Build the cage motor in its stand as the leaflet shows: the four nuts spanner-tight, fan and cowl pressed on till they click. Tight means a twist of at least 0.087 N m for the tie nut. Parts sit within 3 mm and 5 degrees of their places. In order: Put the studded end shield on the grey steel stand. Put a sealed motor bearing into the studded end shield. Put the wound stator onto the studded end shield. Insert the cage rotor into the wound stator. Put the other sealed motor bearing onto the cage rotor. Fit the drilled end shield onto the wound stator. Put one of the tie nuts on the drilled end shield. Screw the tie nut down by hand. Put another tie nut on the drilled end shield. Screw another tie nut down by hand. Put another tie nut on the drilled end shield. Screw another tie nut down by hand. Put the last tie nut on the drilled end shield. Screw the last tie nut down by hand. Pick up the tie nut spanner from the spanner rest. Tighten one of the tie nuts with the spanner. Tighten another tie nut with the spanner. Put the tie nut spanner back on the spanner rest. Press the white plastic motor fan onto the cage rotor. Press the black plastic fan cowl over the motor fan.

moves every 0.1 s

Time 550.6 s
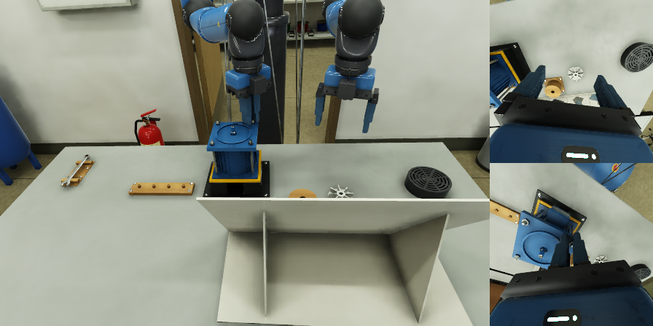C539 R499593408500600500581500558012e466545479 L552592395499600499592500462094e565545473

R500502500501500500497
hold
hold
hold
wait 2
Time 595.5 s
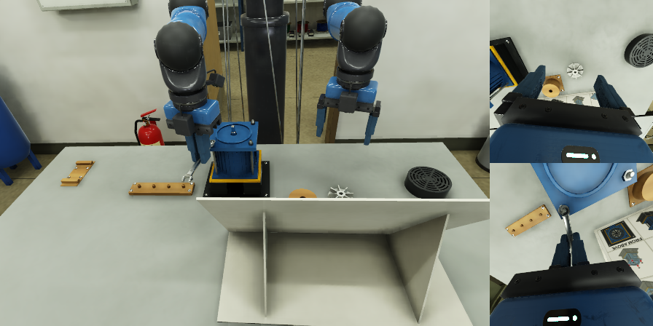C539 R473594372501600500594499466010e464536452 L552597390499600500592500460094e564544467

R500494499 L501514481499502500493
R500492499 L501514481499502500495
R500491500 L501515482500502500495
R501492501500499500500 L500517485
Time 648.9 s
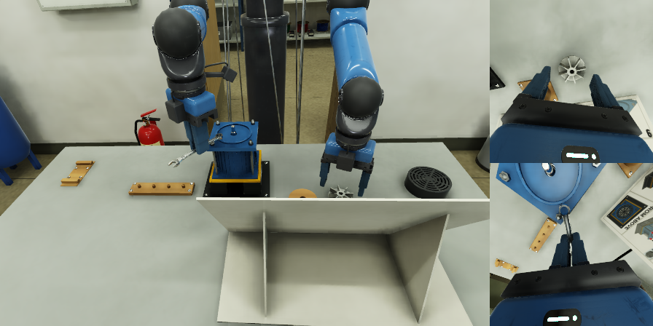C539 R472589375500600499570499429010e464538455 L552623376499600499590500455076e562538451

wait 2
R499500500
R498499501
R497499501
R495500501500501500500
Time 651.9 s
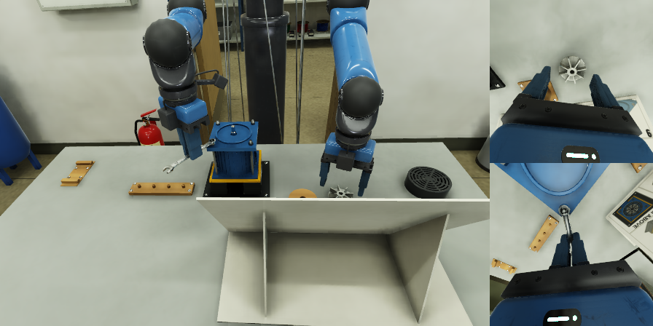C539 R468593375501600500572499431010e462538455 L552623376499600499590500455076e562538451

R504502496499487501500
R505502496499486501500
R506501497499486500500
R506501497499486500500
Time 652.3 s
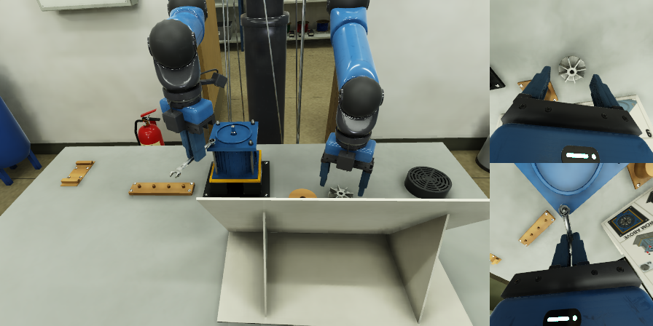C539 R471593374501600500585499447010e463537453 L552623376499600499590500455076e562538451

R506501497500486500500
R506501497500486501500
R506500498499486500500
R505500498499489500500
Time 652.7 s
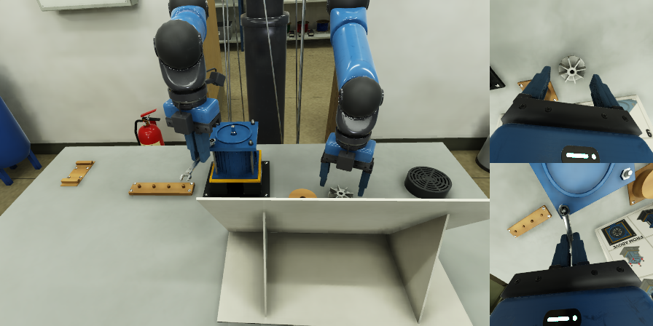C539 R473593373500600500593500464010e464536452 L552623376499600499590500455076e562538451

R504501499500492500500
hold
hold
hold
hold
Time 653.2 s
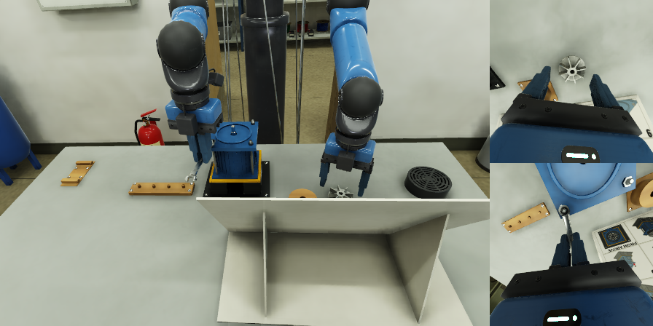C539 R474594372501600500596499473010e464536451 L552623376499600499590500455076e562538451

hold
R501501500
hold
R501501500
R500501500
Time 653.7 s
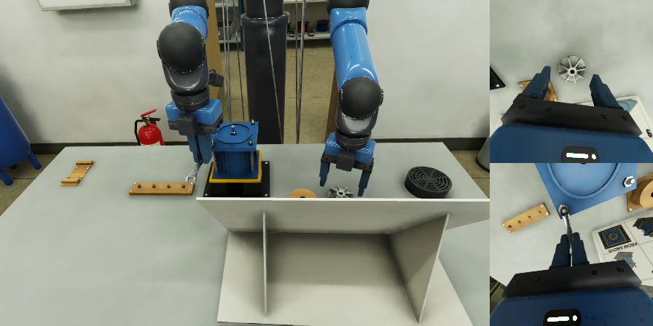C539 R474594372501600500596499473010e464536451 L552623376499600499590500455076e562538451

R500501500
hold
hold
R502500499500496500500
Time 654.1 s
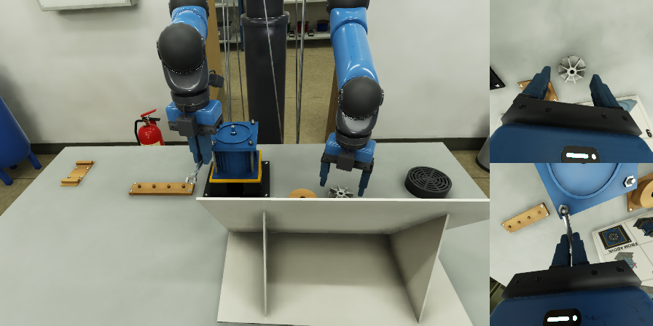C539 R474594372501600500597499474010e464536451 L552623376499600499590500455076e562538451

R503500499500492500500
R505500499499489500500
R506499499499487500500
R506500499500487500500
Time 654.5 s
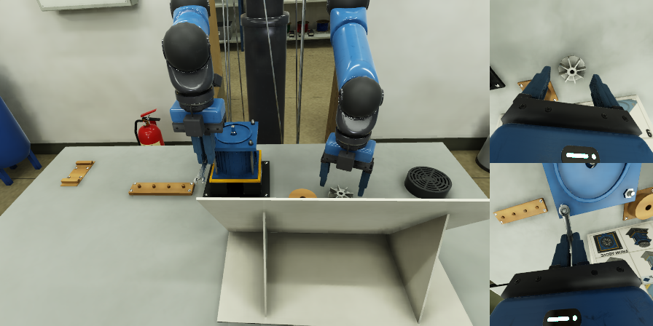C539 R476594372500600500600500490010e465536451 L552623376499600499590500455076e562538451

R505500499500490500500
R503500499500494500500
hold
hold
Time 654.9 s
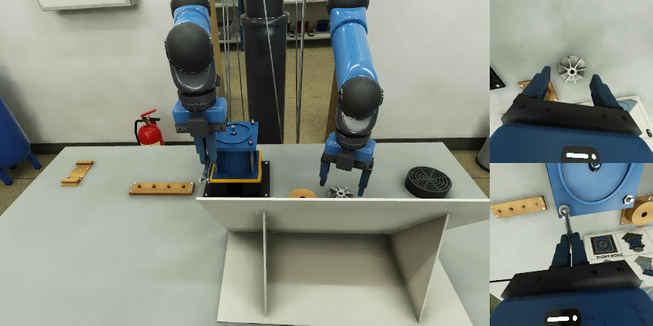C539 R477594372500600500600500496010e466536451 L552623376499600499590500455076e562538451

R502500499500495500500
R504500499500491500500
R506500499500487500500
R507501500500484500500
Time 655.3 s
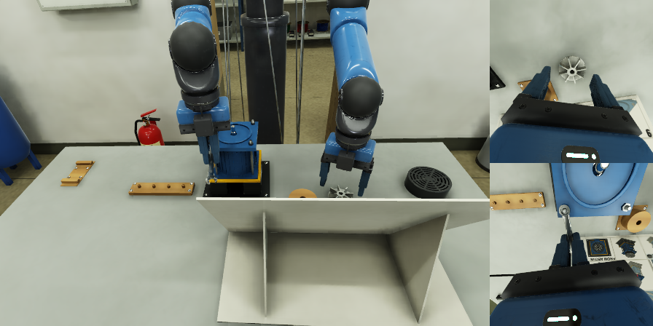C539 R479594372500600500599500510010e466536451 L552623376499600499590500455076e562538451

R508500500500483500500
R508500501500483500500
R508500501500482500500
R508500501501482500500
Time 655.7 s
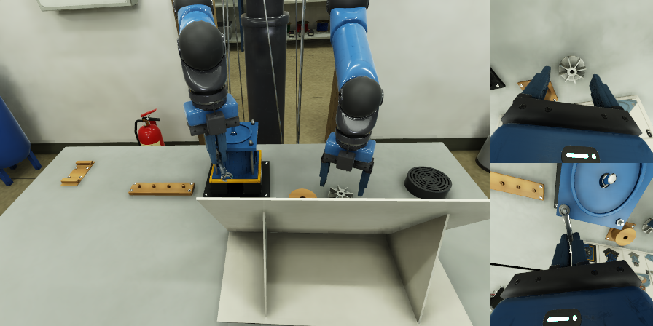C539 R482594373500600500594500535010e467536451 L552623376499600499590500455076e562538451

R507500502500483500500
R506500502500484500500
R505500502500486500500
R503500501500490500500
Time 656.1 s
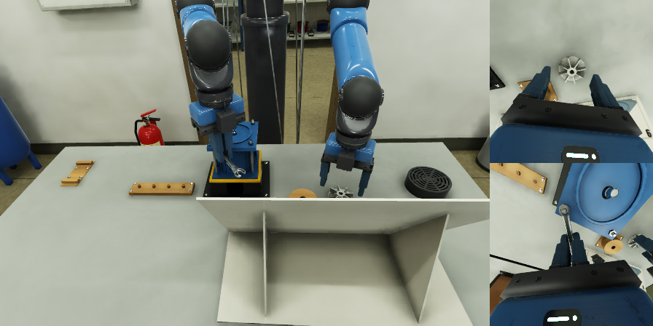C539 R485594374500600500584500554010e468536452 L552623376499600499590500455076e562538451

R501500500500494500500
hold
R500500499
hold
hold
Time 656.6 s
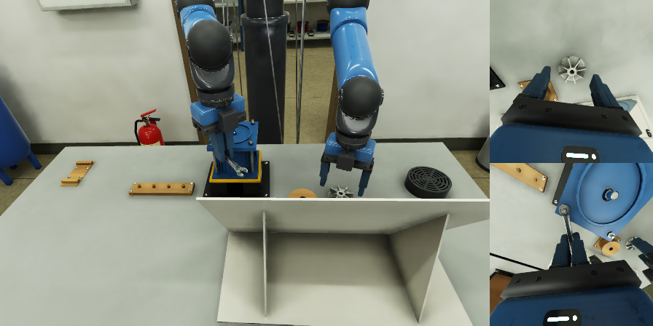C539 R485594374500600500583500556010e468536452 L552623376499600499590500455076e562538451

R498500498500502500500
R497500497500506500500
R495499497500511500500
R494499497500514500500
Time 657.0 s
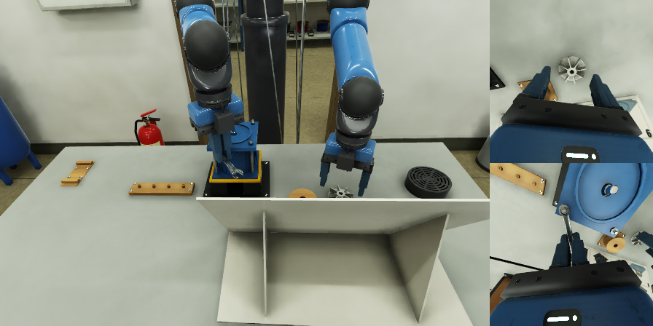C539 R484594373500600501588499548010e468536451 L552623376499600499590500455076e562538451

R494500497500515500500
R494500497499515500500
R493500497499516500500
R493500498500516500500
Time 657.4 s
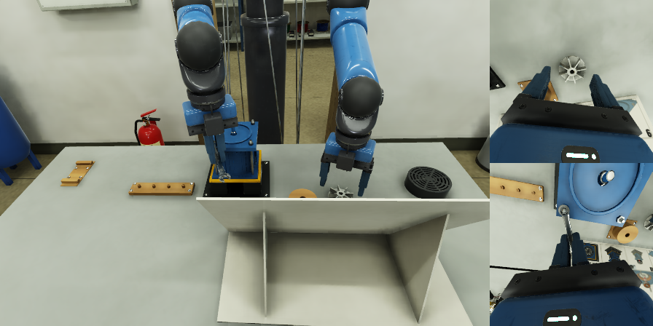C539 R481594372501600500597499524010e467536451 L552623376499600499590500455076e562538451

R493500498500516500500
R493500498500516500500
R493501499500516500500
R493501500500517501500
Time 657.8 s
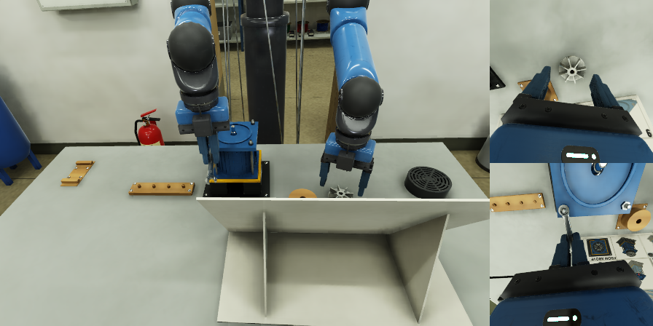C539 R478594372501600500600499502010e466536451 L552623376499600499590500455076e562538451

R493501500500517501500
R493501500500516500500
R494501500500513500500
R496501500500510500500
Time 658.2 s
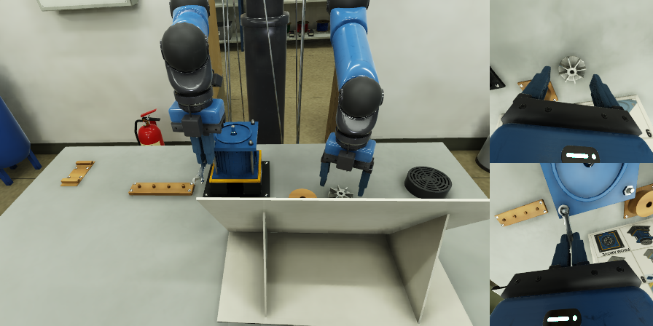C539 R475594372501600500599499483010e465536451 L552623376499600499590500455076e562538451

R497501500500507500500
hold
hold
R502500500500499500500
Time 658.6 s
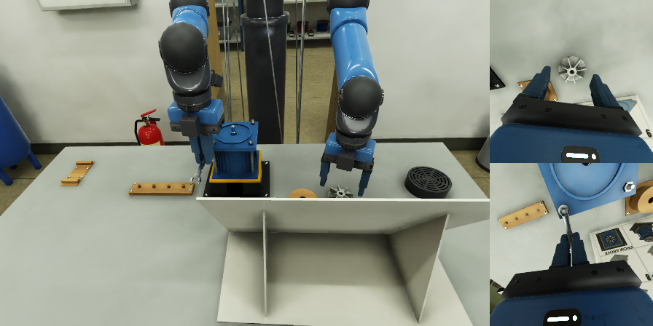C539 R475594372501600500598499480010e465536451 L552623376499600499590500455076e562538451

R503500500500496500500
R504501500500494500500
R504500500500493500500
R503499499
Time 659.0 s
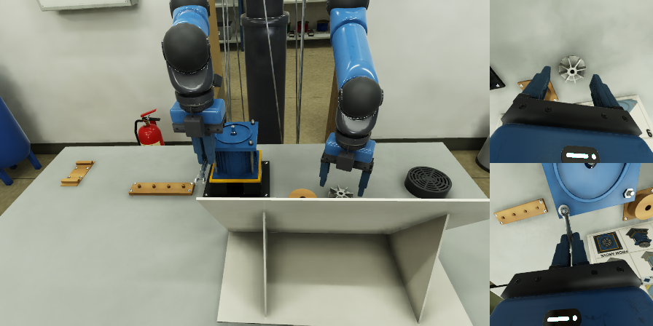C539 R476594372500600500599500488010e465536451 L552623376499600499590500455076e562538451

R501497499
R501494499
R500493499
R499496500500504500500
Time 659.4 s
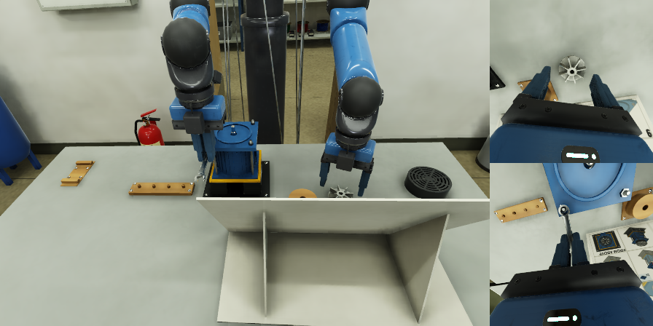C539 R476592371501600500599499488010e465536451 L552623376499600499590500455076e562538451

R497500501500508500500
R494500502500511500500
R492499503500515500500
R492499503500517500500
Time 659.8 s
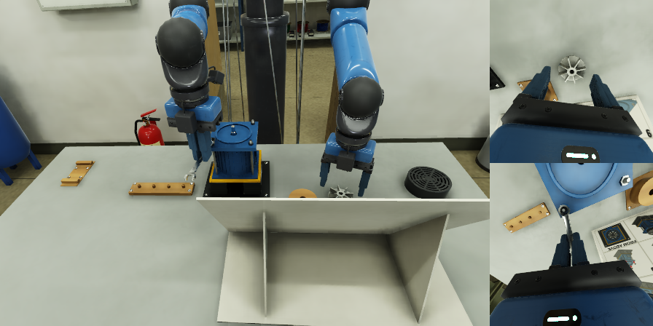C539 R474592372501600500595499468010e464536451 L552623376499600499590500455076e562538451

R492499503500516500500
R493500504500516500500
R494500504500517500500
R494500504500517500500
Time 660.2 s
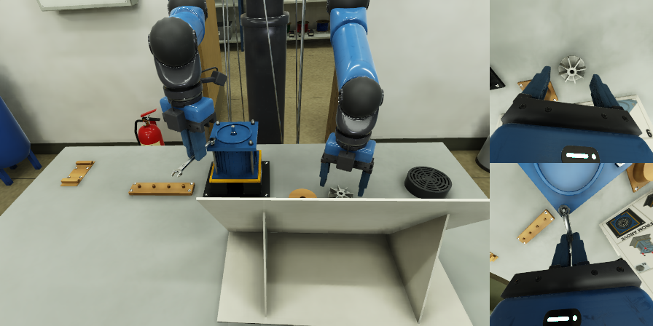C539 R470592374501600500584499445010e463537453 L552623376499600499590500455076e562538451

R493499504500516500500
R493500505500516500500
R494500505500517500500
R494500506500516500500
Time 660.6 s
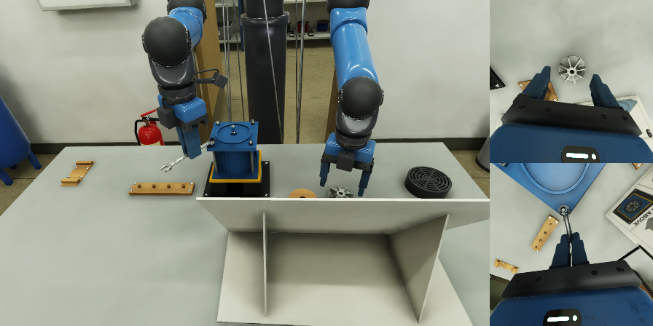C539 R468592376501600500567499426010e462538455 L552623376499600499590500455076e562538451

R494500507500516500500
R496500507500517501500
R497500507500516501500
R498500506500512500500
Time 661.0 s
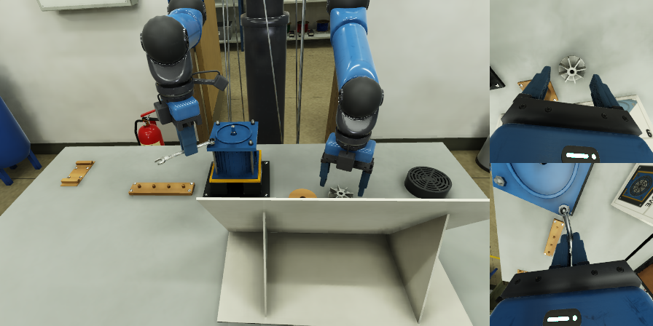C539 R466593379500600500547500412010e461539458 L552623376499600499590500455076e562538451

R498499504500509500500
R499499503500505500500
hold
R500500500
hold
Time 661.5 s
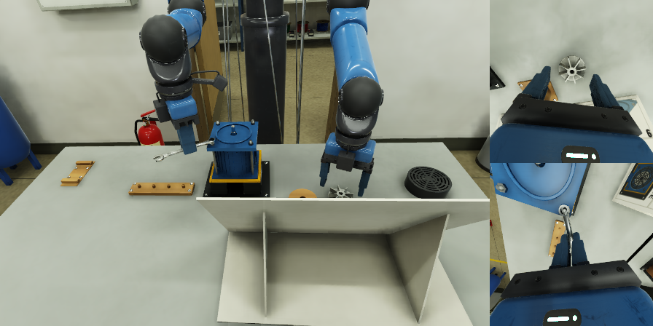C539 R465592380500600500542500409010e461540459 L552623376499600499590500455076e562538451

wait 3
R500500500
R500501499
R500502499
R500502500
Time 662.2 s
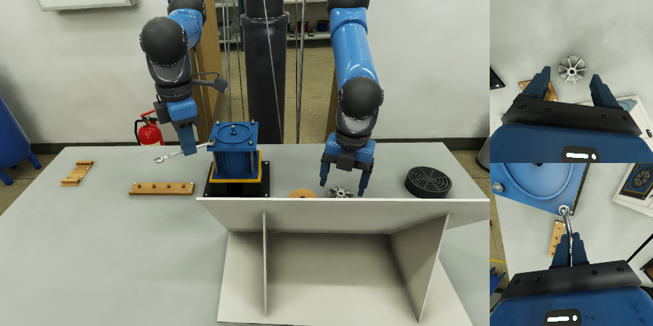C539 R465593379500600500542500409010e461540459 L552623376499600499590500455076e562538451

R500502501
hold
hold
R500503501
hold
